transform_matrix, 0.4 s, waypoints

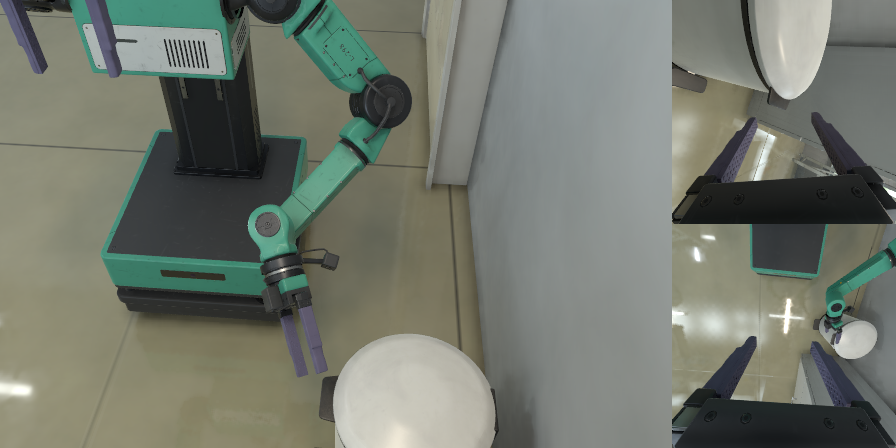R 390 12 829, 0 0 -100, 0 100 0, 80. L 519 291 389, 79 35 -50, 36 39 85, 80. Camera 981 367 1221, -68 -5 -74, -8 100 0
right matrix: -1.000 0.000 -0.002 0.390 0.000 1.000 -0.001 0.012 0.002 -0.002 -1.000 0.829; gripper: 0.080
left matrix: -0.491 0.362 0.793 0.519 0.852 0.392 0.348 0.291 -0.185 0.846 -0.501 0.389; gripper: 0.080

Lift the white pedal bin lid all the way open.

right matrix: -1.000 0.000 -0.001 0.390 0.000 1.000 -0.001 0.012 0.001 -0.001 -1.000 0.829
left matrix: -0.491 0.362 0.793 0.531 0.852 0.392 0.348 0.301 -0.185 0.846 -0.501 0.383
